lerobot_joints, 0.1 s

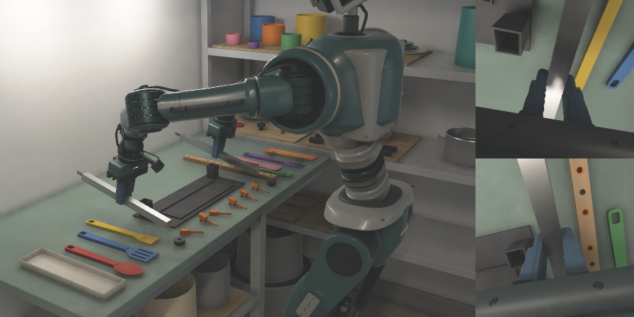R joints 77 38 -98 82 69 -65 49, 561 -222 74, 23 -3 -97, 1 -100 4, 19. L joints 84 39 -109 82 75 -59 50, 559 235 76, 23 3 -97, 1 100 3, 19. Torso joints 438. Base. Camera -462 1265 694, 50 -80 -33, -84 -54 0
{"right_j1.pos": 76.6, "right_j2.pos": 38.1, "right_j3.pos": -98.2, "right_j4.pos": 81.6, "right_j5.pos": 69.5, "right_j6.pos": -64.8, "right_j7.pos": 49.3, "right_grip.pos": 18, "left_j1.pos": 83.6, "left_j2.pos": 38.9, "left_j3.pos": -108.9, "left_j4.pos": 82.4, "left_j5.pos": 75.3, "left_j6.pos": -58.8, "left_j7.pos": 50.0, "left_grip.pos": 18, "t1.pos": 437.5, "forward.pos": 0.0, "left.pos": 0.0, "turn_left.pos": 0.0}

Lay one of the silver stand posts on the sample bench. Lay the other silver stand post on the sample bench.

{"right_j1.pos": 74.6, "right_j2.pos": 33.9, "right_j3.pos": -96.9, "right_j4.pos": 71.4, "right_j5.pos": 78.4, "right_j6.pos": -68.6, "right_j7.pos": 40.1, "right_grip.pos": 0, "left_j1.pos": 80.6, "left_j2.pos": 34.7, "left_j3.pos": -107.1, "left_j4.pos": 71.8, "left_j5.pos": 84.8, "left_j6.pos": -62.5, "left_j7.pos": 40.2, "left_grip.pos": 0, "t1.pos": 437.6, "forward.pos": 0.0, "left.pos": -0.1, "turn_left.pos": 0.0}
